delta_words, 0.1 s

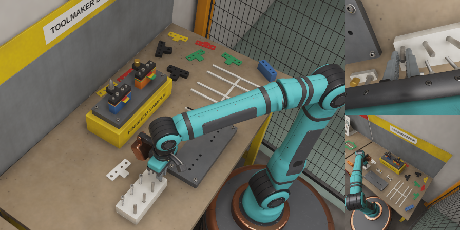R 41 1212 779, 0 100 0, -54 0 -84, 14. Camera 1292, 5 76 65, 100 -7 0

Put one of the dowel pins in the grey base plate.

R right 0 close 14
